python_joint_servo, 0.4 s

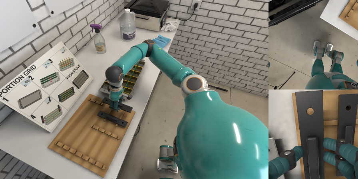R joints 102 77 -54 121 99 -98 -4, 448 -212 80, -1 0 -100, 30 95 0, 26, tips 0 -22 144, 12 21 146, -12 21 146. L joints 168 85 -87 105 -46 115 -15, 367 236 355, 0 0 -100, 19 -98 0, 126, tips 0 75 145, 12 -74 147, -12 -74 147. Torso joints 331. Base. Camera 332 183 730, 5 -62 -79, -99 -10 2
right.servo_j([1.775, 1.351, -0.945, 2.106, 1.723, -1.709, -0.074])
right.gripper.move(0.026)
right.move_thumb(0.000, -0.022, 0.144)
right.move_index(0.012, 0.021, 0.146)
right.move_middle(-0.012, 0.021, 0.146)
left.servo_j([2.929, 1.476, -1.525, 1.833, -0.797, 2.009, -0.260])
left.gripper.move(0.126)
left.move_thumb(0.000, 0.075, 0.145)
left.move_index(0.012, -0.074, 0.147)
left.move_middle(-0.012, -0.074, 0.147)
torso.move(0.331)
base.move(0.000, 0.000, 0.000)

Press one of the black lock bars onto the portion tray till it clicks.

right.servo_j([1.800, 1.399, -0.909, 2.071, 1.776, -1.751, -0.136])
right.gripper.move(0.011)
right.move_thumb(0.000, 0.006, 0.131)
right.move_index(0.012, -0.002, 0.137)
right.move_middle(-0.012, -0.002, 0.137)
left.servo_j([2.929, 1.475, -1.525, 1.833, -0.796, 2.009, -0.259])
